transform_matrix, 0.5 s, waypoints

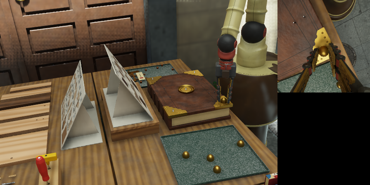R 380 202 973, 0 0 -100, -79 61 0, 29. Base. Camera 1263 1250 1720, -34 -82 -46, -91 42 -7
matrix: -0.611 -0.791 -0.004 0.380 -0.791 0.611 -0.003 0.202 0.005 0.001 -1.000 0.973; gripper: 0.029
base: 0.000 0.000 0.000

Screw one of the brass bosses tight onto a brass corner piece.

matrix: -0.748 -0.663 -0.002 0.381 -0.663 0.748 -0.002 0.203 0.003 0.000 -1.000 0.973; gripper: 0.024
